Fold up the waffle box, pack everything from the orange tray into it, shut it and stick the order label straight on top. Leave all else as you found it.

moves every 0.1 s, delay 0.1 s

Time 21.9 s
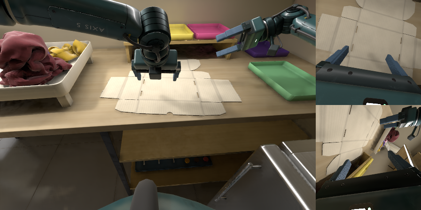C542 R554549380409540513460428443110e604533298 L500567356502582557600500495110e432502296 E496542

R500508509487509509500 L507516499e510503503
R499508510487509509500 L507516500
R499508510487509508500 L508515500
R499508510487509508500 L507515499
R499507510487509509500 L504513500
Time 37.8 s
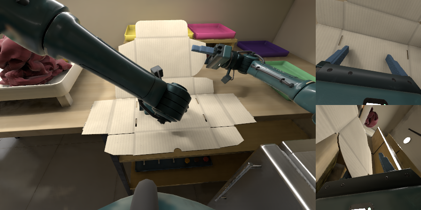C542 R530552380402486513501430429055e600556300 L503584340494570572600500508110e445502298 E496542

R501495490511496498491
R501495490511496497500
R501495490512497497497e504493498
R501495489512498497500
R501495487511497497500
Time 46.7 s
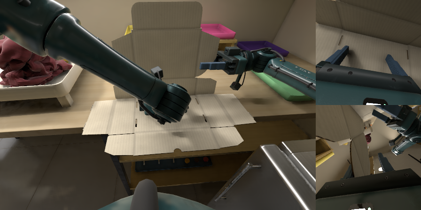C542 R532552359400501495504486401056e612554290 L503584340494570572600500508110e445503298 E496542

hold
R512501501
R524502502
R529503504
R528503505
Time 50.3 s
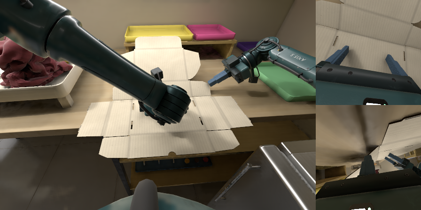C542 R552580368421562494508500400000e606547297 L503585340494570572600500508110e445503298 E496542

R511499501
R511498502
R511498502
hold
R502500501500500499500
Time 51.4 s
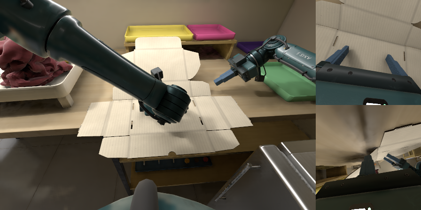C542 R557579368422562494508500400000e606546297 L503585341494570572600500508110e445503298 E496542

L499508507 B492500500
L498508509 B490500500
L498508511 B488500500
L498508512 B487500500
L498508513 B486500500
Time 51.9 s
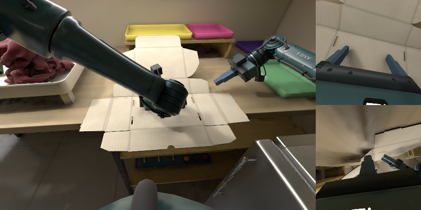C542 R557579368422562494508500400000e606546297 L502585347494570572600500508110e444505299 E496542

L498508514 B485500500
L499508515 B484500500
L499508514 B485500500
L498508514 B485500500
L498508513 B486500500
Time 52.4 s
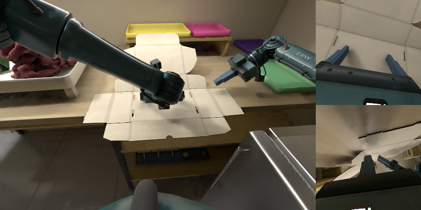C542 R557579368422562494508500400000e606546297 L502585355494570571600500508110e443507300 E496542

L498508512 B487500500
L499508511 B489500500
L499508509 B490500500
L499508507 B492500500
L499508504 B495500500
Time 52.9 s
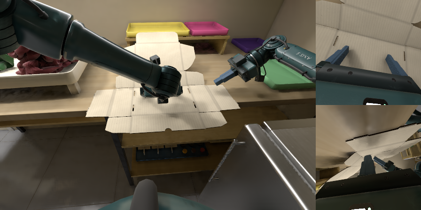C542 R557579368422562494508500400000e606546297 L501585361494570571600500508110e443509301 E496542

L500508502 B497500500
L500508501
hold
hold
hold
R498500494505496496500 L499497501498500500497
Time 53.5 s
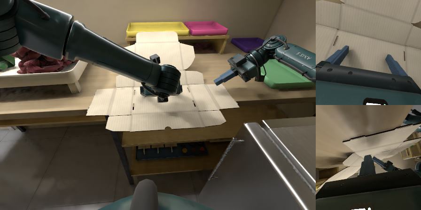C542 R557579368422562494508500400000e606546297 L501585362494570571600500508110e443509301 E496542

R496498487510493493500 L498494501496500500493
R496496483512492491500 L497491501495500499500
R496496483512492491500 L497491501495501499497
R496496484512491491500 L497492501496501499500
R496497484512491491500 L497493501496500499500
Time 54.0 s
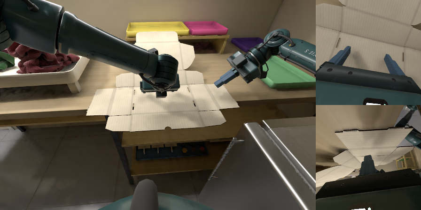C542 R556578362431572497520515403000e613543291 L500582362495574567600500508100e441507300 E496542

R496496484512492492500 L496496502495500500500
R496496484511492492500 L496499502494500500497
R496496484511492491500 L497501502494500500500
R496496483511491491500 L497501503494500499500
R496497484511491491500 L496501503495500499500
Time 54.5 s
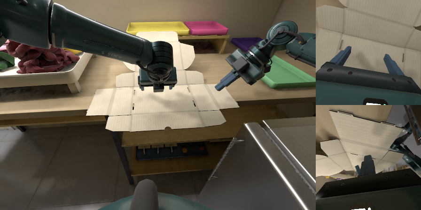C542 R553575352446584505541532415000e619540283 L498580363496581558600500507097e437508301 E496542

R495497485512492491500 L496501503495500500496
R496497484512492492500 L496501502494500500500
R496496484511491492500 L497500502494500500500
R496496484512491491500 L497501502494500499500
R496496484512492491500 L496501503494500499497
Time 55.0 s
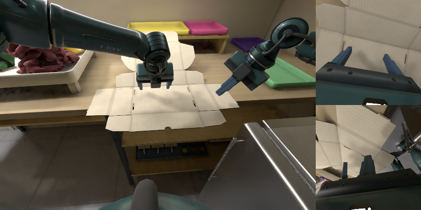C542 R551573344457589516558540429000e622539279 L496580364496587550600500507093e436510301 E496542

R496496483511492491500 L496501503495500500507
R495497483511491491500 L497500503495500500500
R492501484509490491500 L497500502494500499500
R489504484506489491500 L496501502494500499497
R488506484504489490500e496494507 L496501503495500500507
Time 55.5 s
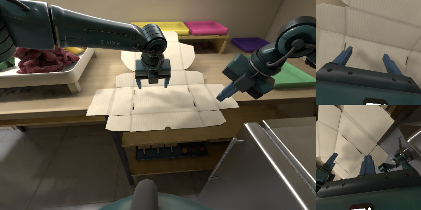C542 R547572334471591529578541452000e623537276 L494581366497592539600500507089e435514303 E496542

R488506484504489490500 L497500503495500500500
R488505484505489490500 L497501502494500500500
R488506484505489490500 L496501503494500500496
R488506484505489490500 L497501503494500499500
R488505484504489491500 L497501502495500499500
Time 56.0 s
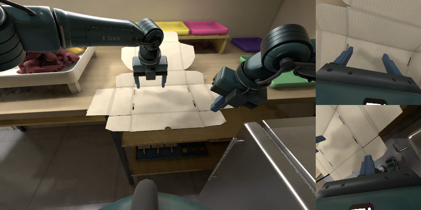C542 R540575325482593533592527473000e620534282 L492581367498596529600500507083e436517304 E496542

R487505484504489491500 L497501502495500500500
R486506484505489490500 L496500503494500500497
R487506484505489490500 L496500503494500500507
R487506484505489490500 L497501503495500500500
R487506484505489490500 L499502502
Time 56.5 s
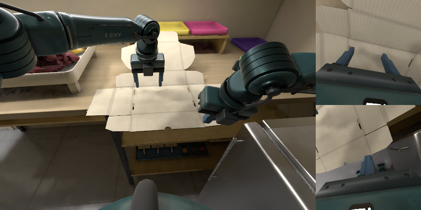C542 R533578316492592538599511495000e612532291 L490581368498598518600501507080e439520305 E496542

R487506486504490491500 L499504501
R491510492502494495500 L499505500500500500500
R495513498 L500505500
R497515501500500500500e495504504 L501505500
R496515501 L500504500
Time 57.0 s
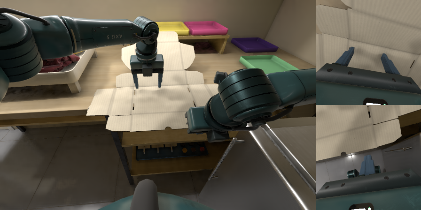C542 R529583312497591542600500507000e605532297 L490583369498599517600500507080e439522306 E496542

R495514501
R496515502
R496515502
R496513502
R497509503
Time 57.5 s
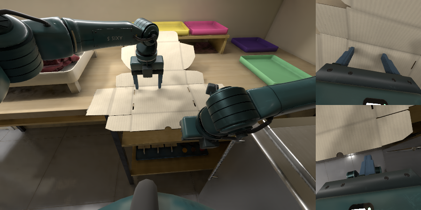C542 R526592313497591542600500507000e602536300 L490584369498599517600500507080e439522306 E496542

R499505506
R500503507
R500502507
R499502507
R499502507
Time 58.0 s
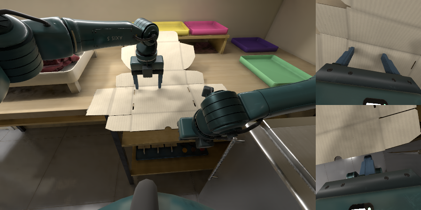C542 R525594316497591542600500507000e602537300 L490584369498599517600500507080e439522306 E496542

hold
R500500501
hold
hold
L500501500
hold
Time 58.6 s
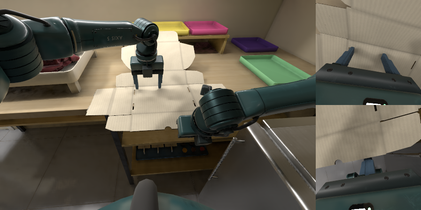C542 R525594317497591542600500507000e602537300 L490584369498599517600500507080e439522306 E496542

L500501500
hold
hold
L500503500
R500500499 L500505500
L500506500
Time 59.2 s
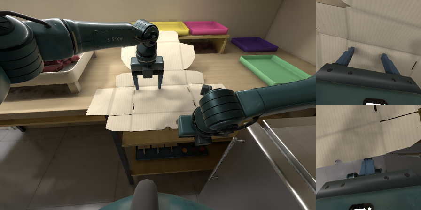C542 R525594317497591542600500507000e602537300 L490585369498599517600500507080e439523306 E496542

L500505500
L500505500
R500499501 L500506500
R499495502 L500507500
R499491504
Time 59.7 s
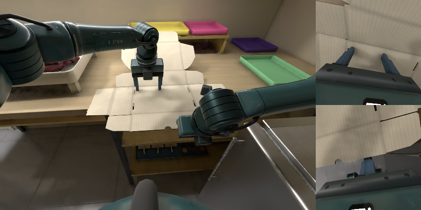C542 R525593318497590543600500507000e602537301 L490586369498598517600500507080e439523306 E496542

R500490503
R500491502
R500491503
R500490504
R499489505
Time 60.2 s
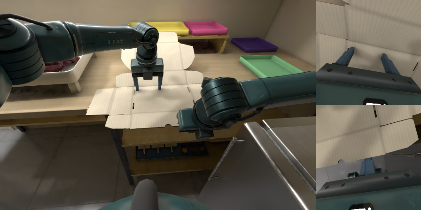C542 R525588318497591542600500507000e602534300 L490586369498598518600500507080e439523306 E496542

R499489506
R499489507
R499489509
R498489510
R498490511
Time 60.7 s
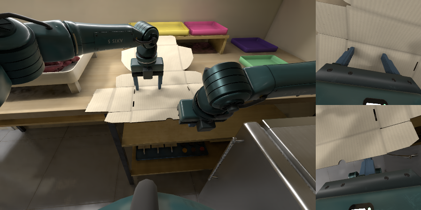C542 R525583321497591542600500507000e602532300 L490585370499598518600500508080e439523306 E496542

R498491512
R498491513
R498491513
R498492514
R498493514
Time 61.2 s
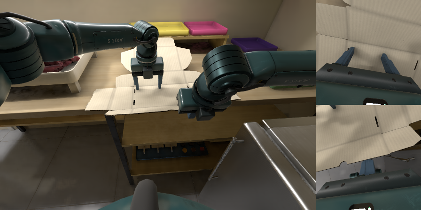C542 R525578325497591542600500507000e601530300 L490585370499598519600500508080e439523306 E496542

R499494513
R499495512
R499496512
R499497511
R499498510
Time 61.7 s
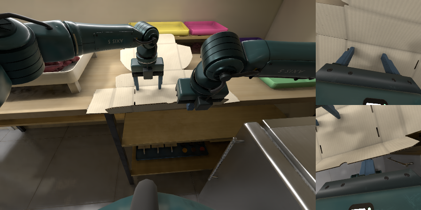C542 R524575330497591542600500507000e601529300 L490586370499598518600500508080e439523306 E496542

R499498510e498496501
R499499510
R499499512
R499501512
R499501511
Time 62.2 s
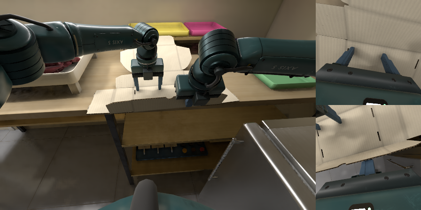C542 R524576335497591542600500507000e600529301 L490586370499598519600500508080e439523306 E496542

R499501511
R499502512
R499503512
R499503512
R499503512
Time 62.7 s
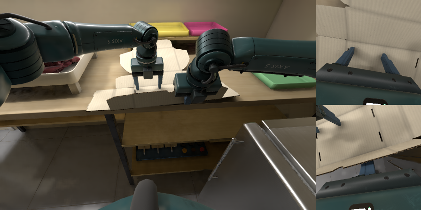C542 R524577338497591541600500507000e599530302 L490585371499598519600499509080e439523306 E496542

R498502510
hold
R497499506
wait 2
R497500504
R497501502
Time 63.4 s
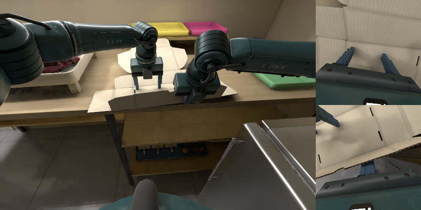C542 R524578339498591541600500507000e599530302 L490586371499598520600499509080e438523306 E496542

R498502500
R498501499
R498501498
R499501497
R500502497
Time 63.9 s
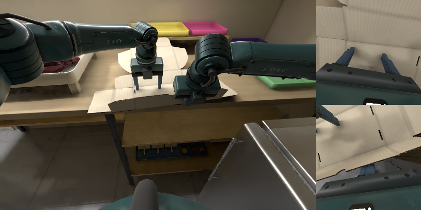C542 R524579338497591542600500507000e599531302 L490586370499598519600499508080e439523306 E496542

R500502496
R500502496
R501501496
R501501495
R501501493
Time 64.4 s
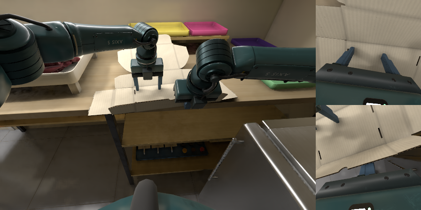C542 R524580335497591542600500507000e600531301 L490586370499598519600500508080e439523306 E496542

R500501492
R500500492
R500500492
R501501492
R501501492
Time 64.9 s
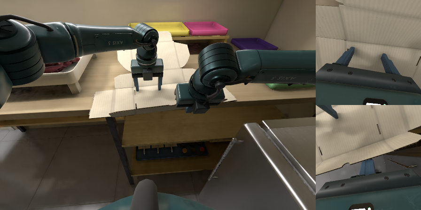C542 R524580330497590542600500507000e601531300 L490587370498598518600500507080e439523306 E496542

R500501492
R500500495
hold
hold
hold
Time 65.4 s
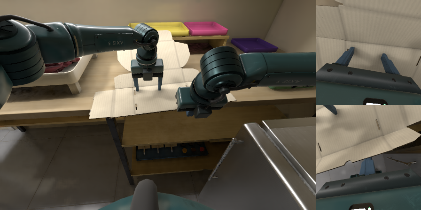C542 R525580328497590542600500507000e601531300 L490587370498598518600500507080e439523306 E496542

L500505498498498500500
L500502499497496500500
L500500500497495499500
L500498502498495499500
L500496502499496500500
L500495501498496500500
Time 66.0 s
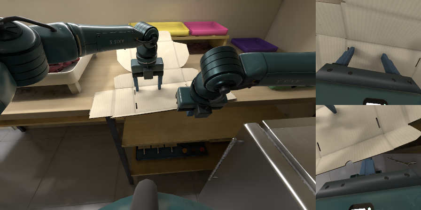C542 R525580328497591542600500507000e601531300 L490586370498599514599500514080e441524306 E496542

R500501500 L501496497497497500500
L502499492496499500500
L502500490496500499500
L501500490496500499500
L501501490495500499500
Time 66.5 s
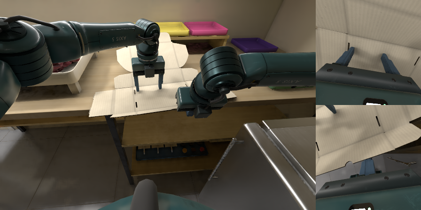C542 R524581328497591542600500507000e601531300 L491585367498600508598500517080e441524306 E496542

L502501489495500499500
L502501489496500499500
L502500490496500499500
L501502494497500500500
L500505498
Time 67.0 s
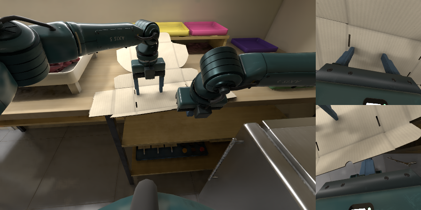C542 R525581328497591542600500507000e601531300 L492585361500600500598500517080e441524306 E496542

L500505500
L500505501
L500506500
L500506500
L500506500
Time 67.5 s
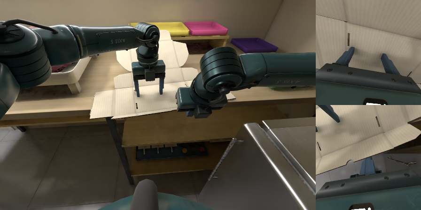C542 R525581328497591542600500507000e601531300 L492587361500600500598500517080e441525307 E496542

L500508500
hold
hold
R502497504500494500500
R504493507500489500500
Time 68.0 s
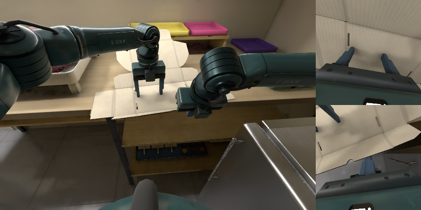C542 R525581328496591542600500508000e601532300 L492588361500600500598500517080e441526307 E496542

R504491509500492500500
R504491510
R504492511
R504493511
R503495511
